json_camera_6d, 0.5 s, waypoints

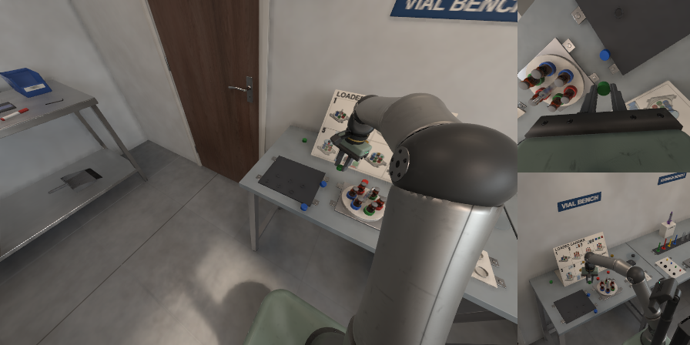R 314 -27 656, 0 69 73, -48 -64 60, 23. Base. Camera 557, 0 -69 -72
{"arm": {"position": [0.314, -0.027, 0.656], "rotation": [-0.875, 0.350, -0.333, -0.483, -0.637, 0.601], "gripper": 0.023}, "base": [0.000, 0.000, 0.000]}

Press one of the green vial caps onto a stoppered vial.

{"arm": {"position": [0.403, 0.016, 0.599], "rotation": [-0.876, 0.350, -0.332, -0.482, -0.635, 0.603], "gripper": 0.014}, "base": [0.000, 0.000, 0.000]}
